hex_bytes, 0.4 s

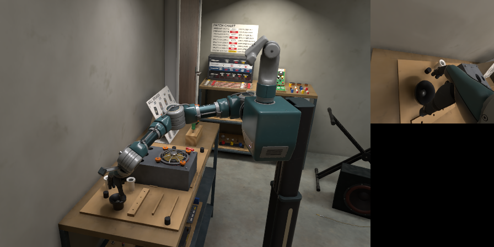R -268 744 1066, 0 100 0, -59 0 80, 90, tips 15 -6 125, 23 99 125, 6 100 125, -10 40 66, -21 39 60. Base. Camera 836, 1 37 93, 100 -2 0

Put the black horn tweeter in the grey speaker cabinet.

7FB7FD88980080080010D800800800800800800800800800800800800800800800800800800
